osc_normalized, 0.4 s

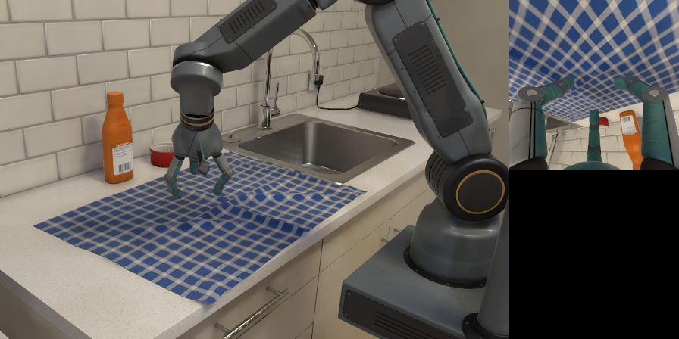R 500 226 1028, 24 -25 -94, 92 38 13, 68, tips 0 -42 147, 36 21 147, -36 21 147. Camera -139 882 1412, 56 -74 -36, -78 -62 5

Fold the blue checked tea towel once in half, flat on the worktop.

[0.101, 0.359, -0.072, -0.069, -0.061, -0.439, 0.04, 0.000, 0.000, 0.000, 0.000, 0.000, 0.000, 0.000, 0.000, 0.000]
